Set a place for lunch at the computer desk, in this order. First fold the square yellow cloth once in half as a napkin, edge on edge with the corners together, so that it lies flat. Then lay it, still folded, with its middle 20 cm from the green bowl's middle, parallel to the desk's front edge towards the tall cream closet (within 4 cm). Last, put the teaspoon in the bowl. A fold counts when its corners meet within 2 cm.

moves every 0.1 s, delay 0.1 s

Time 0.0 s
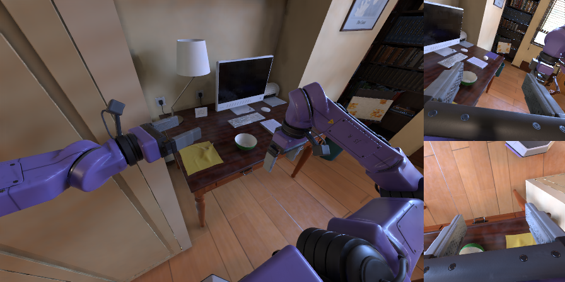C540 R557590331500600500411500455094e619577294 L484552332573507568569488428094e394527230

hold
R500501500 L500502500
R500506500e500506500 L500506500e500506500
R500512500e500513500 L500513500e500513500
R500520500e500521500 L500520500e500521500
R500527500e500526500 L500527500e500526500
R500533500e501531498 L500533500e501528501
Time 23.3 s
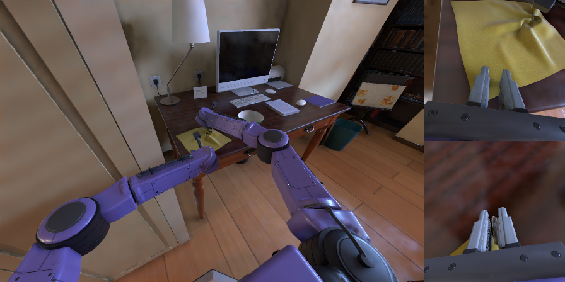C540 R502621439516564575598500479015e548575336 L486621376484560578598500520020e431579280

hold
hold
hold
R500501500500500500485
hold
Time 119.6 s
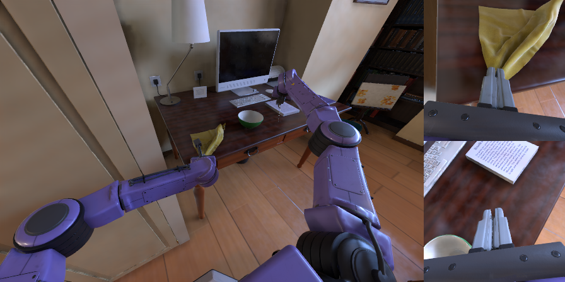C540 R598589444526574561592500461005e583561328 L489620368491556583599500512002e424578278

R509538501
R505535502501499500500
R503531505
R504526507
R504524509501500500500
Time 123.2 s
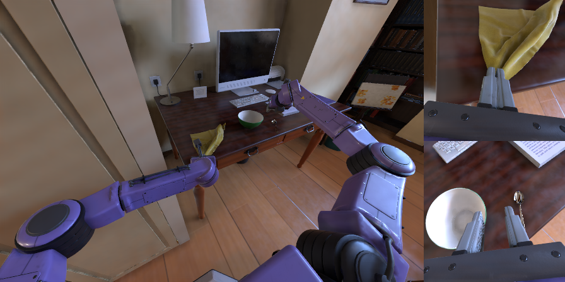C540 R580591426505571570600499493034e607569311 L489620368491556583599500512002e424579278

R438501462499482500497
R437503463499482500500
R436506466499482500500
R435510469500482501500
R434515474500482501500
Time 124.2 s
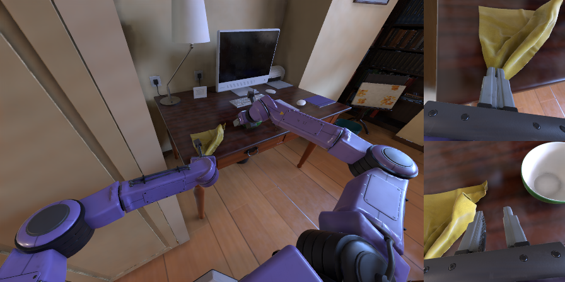C540 R531598404473571565592500538030e607569312 L489620368490556583599500512002e424579278

R467515495500492501500
hold
hold
R497501499500499500500
hold
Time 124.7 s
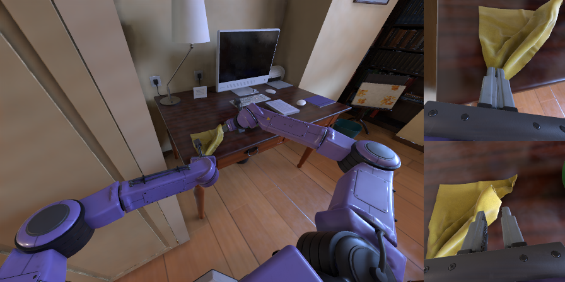C540 R518604402466571562588500548025e603570316 L489620368491556583599500512002e424579278

hold
hold
hold
R497506500500504500503
R493512499500508500495
R488521498500513500500
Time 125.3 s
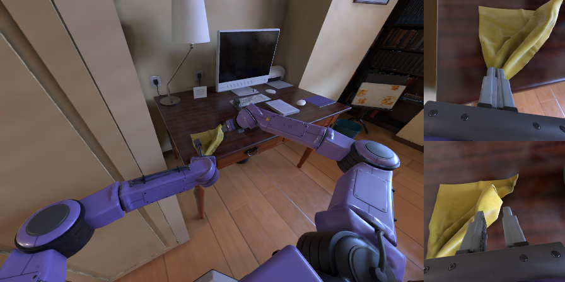C540 R517606402468571563589500546020e602570317 L489620368490556583599500512002e423579278

R486526498500516500500
R486528499500514500500
R490528501501511500500
R493525503
R496523504
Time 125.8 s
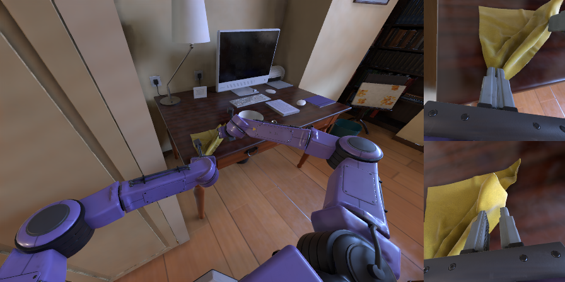C540 R513616402479571567595500530020e596570321 L489620368491556583599500512002e424579278

R498520503500501500500
R499516501
R500511500
R500506500
hold
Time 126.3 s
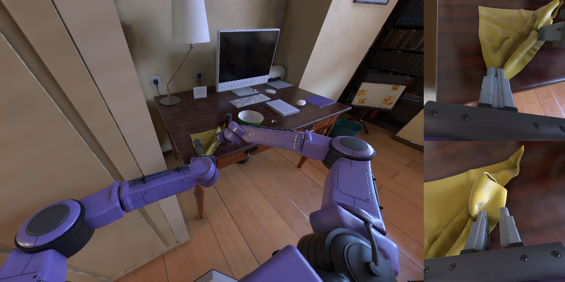C540 R512621403479570568596500529020e595571323 L489620368491555583599500512002e424579278

hold
hold
R500503500499500500494
hold
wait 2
R501503500500500499495
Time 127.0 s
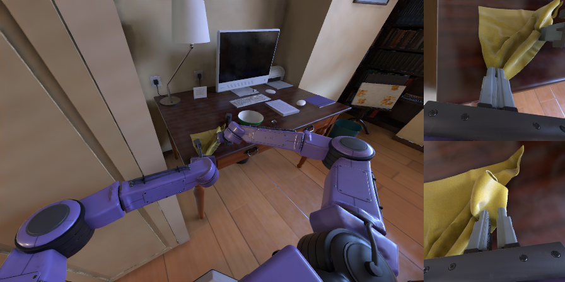C540 R512621403479570568596500529014e595571323 L489620368491555583599500512002e424579278

hold
R501503500500500499497
hold
R501503501499500500507
R501503501499500500495
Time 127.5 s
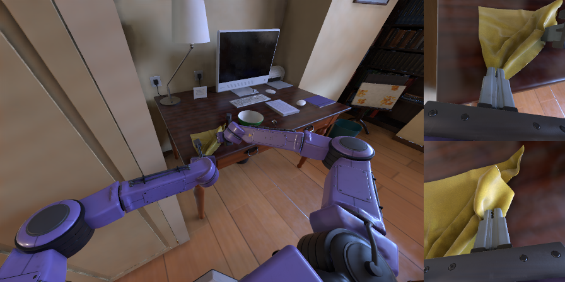C540 R512621403479570568596500529002e595571323 L489620368491555583599500512002e424579278

R501503500499500500497
hold
hold
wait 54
R501498500
R501491499
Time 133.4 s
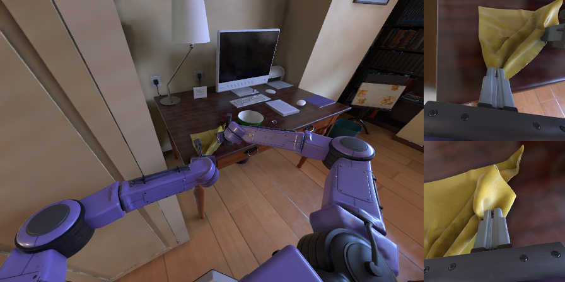C540 R512621403479570568596500529002e595571323 L489620368491555583599500512002e424579278

R503482497500501499500
R505475493500503500495
R508472489501504500500
R511473486501506500500
R512475485501507500500
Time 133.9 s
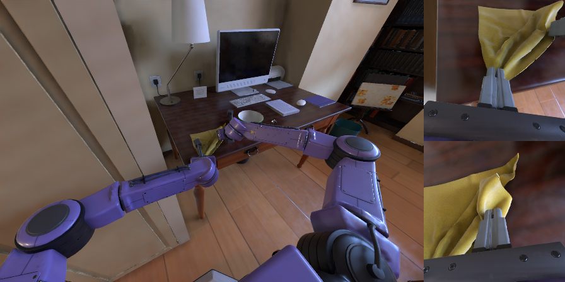C540 R514615401481570568596500527001e597570321 L489620368491556583599500512002e424579278

R512478486501507500500
R510483488501506500500
hold
R503495497
hold
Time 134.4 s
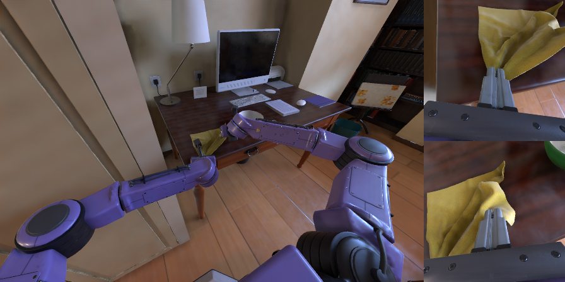C540 R518607396486569571598500519001e600568318 L489620368491555583599500512002e424579278

hold
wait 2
R506500494
R511502487499500500500
R516505482
R516509481498500499500
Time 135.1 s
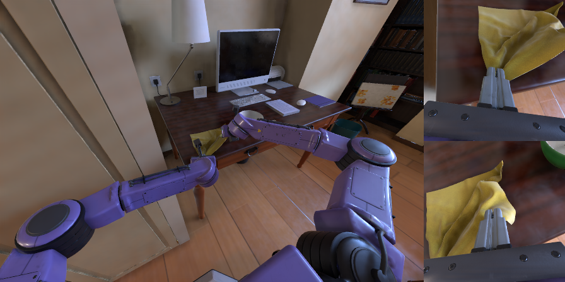C540 R520607394486569571598500519001e602568317 L489620368491555583599500511002e424579278

R512513484
R508517487
R502519490
R498520492
R494519493
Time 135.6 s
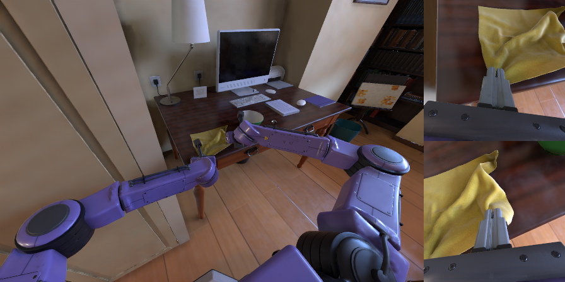C540 R524612388487571569598500519001e606571313 L489620368491556583599500512002e424579278

R492518494
R491517495
R491516496
R493511497
R496506498500500501516
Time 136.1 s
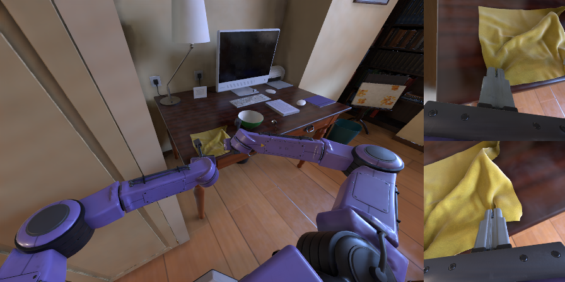C540 R521619386487571569598499519001e605572314 L489620368491556583599500512002e424579278

hold
hold
R500500499500500500500
R500499500
R500490500
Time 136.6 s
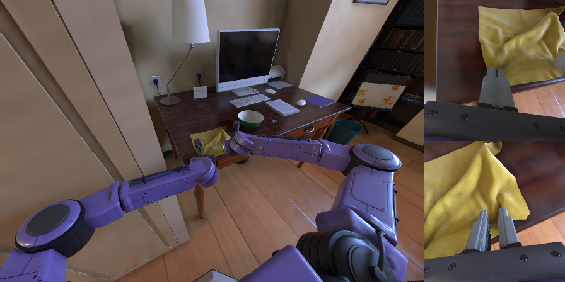C540 R520621386486571569598500519017e604572315 L489620368491556583599500512002e424579278

R499479501
R497468503500499500500
R494461508501498500500
R488455515501495500500
R483452522501493500503
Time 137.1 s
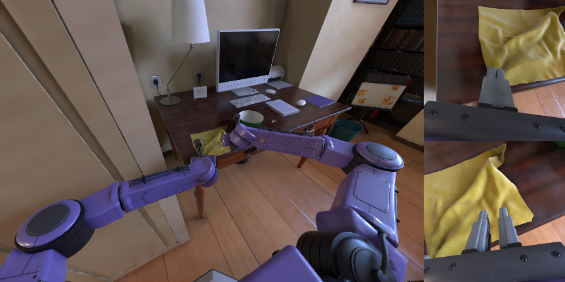C540 R519611387486570569598500520017e604570315 L489620368491556583599500512002e424579278

R477452530501491500500e481486515
R472457535502490501491e474486519
R467465539502489501500e470487521
R466473541502490501500e468489521
R470481536502491501500
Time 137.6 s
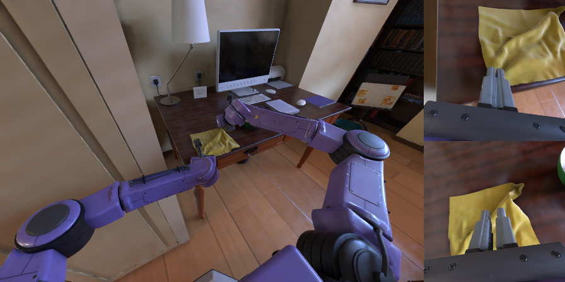C540 R508594401476569568594500533012e594564322 L489620368490556583599500512002e424579278

R475487529
R484492518501496501500
R492496510501498500503
R497498504
R499500501501499500495
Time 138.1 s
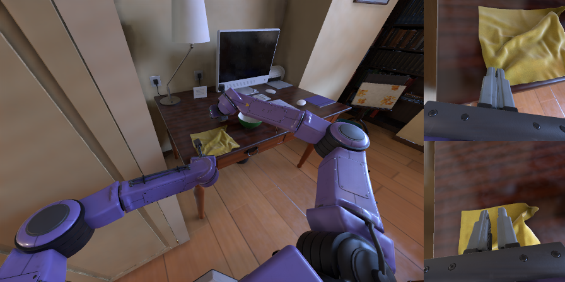C540 R502590408472569567592500538015e587562326 L489620368491556583599500512002e424579278

R500500500
hold
hold
hold
R507507506500503500503
R514514513500505500506
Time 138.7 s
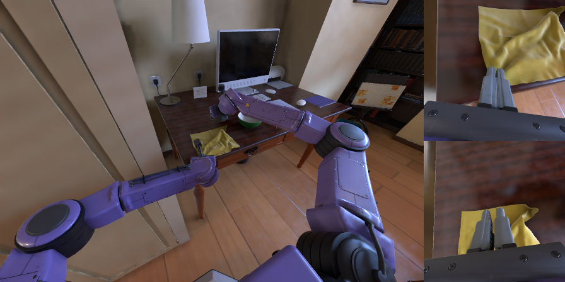C540 R502590409471568568592500539009e587562326 L489620368491556583599500512002e424579278

R523524522500508500500
R530530528500510500503
R534534531500511500500
R536536532500512500500
R536537532500512500500
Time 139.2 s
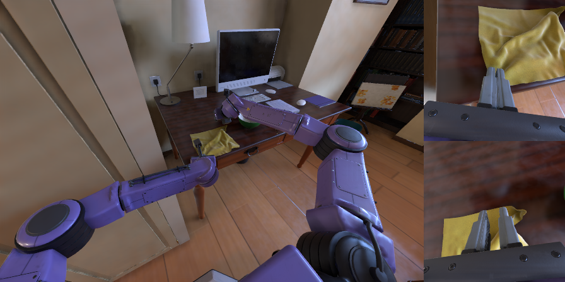C540 R511600418479568570596500528018e588566326 L489620368491556583599500512002e424579278

R534536531500512500500
R526535526500509500500
R517534520500506500506
R508530513
R503526508501501500496
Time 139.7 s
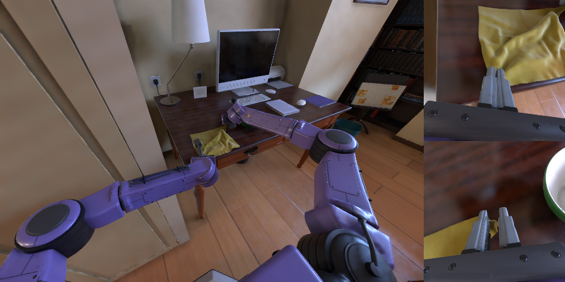C540 R522614428488569572599500516024e586570328 L489620368491556583599500512002e424579278

R500521504
R500517502
R500512500
R500506500500500500494
hold
